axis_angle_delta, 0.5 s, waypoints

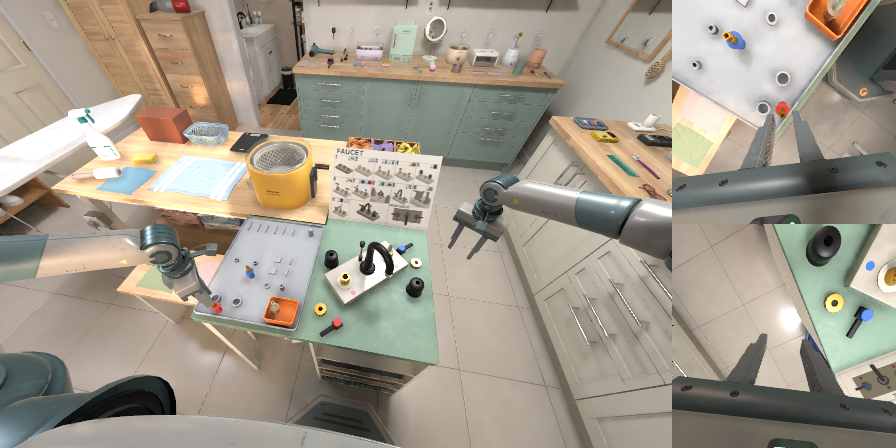R 672 -314 119, 0 0 -100, 55 84 0, 54. L 373 442 103, 0 -1 -100, -73 -68 1, 28. Base. Head 10 48. Camera 133 15 777, 66 12 -75, 17 -98 0

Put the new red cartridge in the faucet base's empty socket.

right position: 0.0 0.0 0.0
left position: 0.4 0.0 -2.8; rotation: 0.03 -0.01 -1.00 5.7
base: 0.0 0.0 0.0
